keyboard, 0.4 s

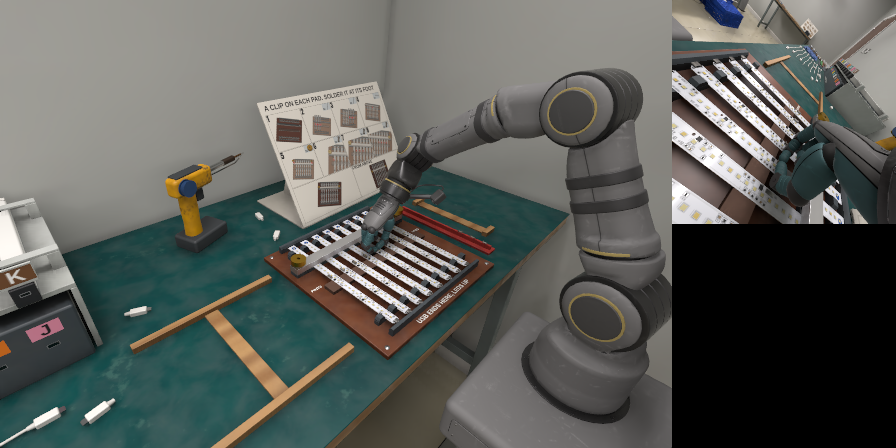R 91 442 619, 0 100 0, -79 0 -62, 0, tips 15 33 90, 16 45 91, 5 38 54. Base. Camera 450, 1 52 85, 100 -2 0

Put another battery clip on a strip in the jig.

> thumb 0 -5 1 index 0 5 1
